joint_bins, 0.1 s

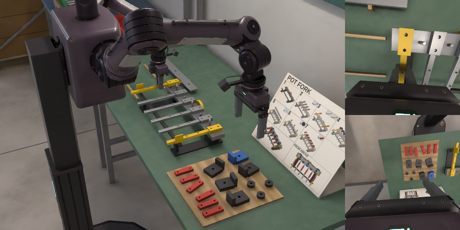R joints 1 132 -8 106 -71 38 109, 384 -476 365, 0 0 -100, 0 100 0, 110. L joints 92 64 -118 110 -65 -8 -45, 407 302 90, 0 0 -100, 1 -100 0, 16. Torso joints 852. Base. Camera -221 -1352 1084, 32 77 -55, 92 -40 -3

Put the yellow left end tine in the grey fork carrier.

128 128 128 128 128 128 128 255 128 128 128 128 128 128 128 0 128 128 128 128
